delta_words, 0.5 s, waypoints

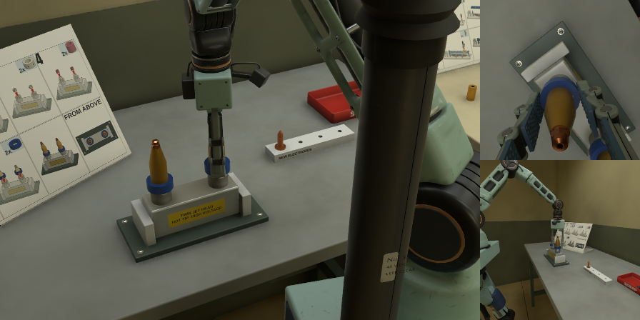R -55 644 976, 1 100 0, 7 0 -100, 44. Base. Camera 775, -1 55 83, 100 2 0

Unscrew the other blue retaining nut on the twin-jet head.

R down 1 near 1 tipnear 1 ccw 67 close 9 B500500500
